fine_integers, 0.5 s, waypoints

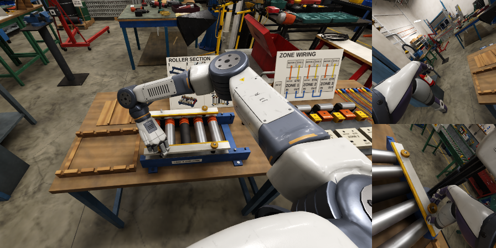R 492 -111 134, 0 0 -100, -97 -23 0, 37, tips 15 21 124, 23 73 125, 6 73 125, -10 40 66, -21 39 60. L 441 395 485, 42 0 -91, -91 0 -42, 96, tips 15 12 123, 21 -106 124, 4 -106 125, -13 -107 122, -28 -104 102. Base. Camera 121 -36 651, 61 -31 -72, -45 -89 0
49185,-11053,13373,-24603,19501,71,3713,1489,2064,12425,2343,7251,12499,598,7302,12490,-1000,3969,6556,-2138,3909,5991,44076,39539,48456,-19783,19821,-4403,9600,1502,1198,12309,2111,-10567,12423,399,-10620,12530,-1255,-10689,12155,-2815,-10437,10222,0,0,0

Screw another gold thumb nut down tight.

49212,-11062,13371,-24590,19519,53,2419,1499,2934,12426,2349,7028,12509,596,6715,12504,-1002,3970,6555,-2117,3910,6006,44090,39543,48447,-19786,19820,-4402,9600,1501,1196,12309,2111,-10563,12424,399,-10617,12531,-1256,-10692,12153,-2816,-10435,10223,0,-1,0
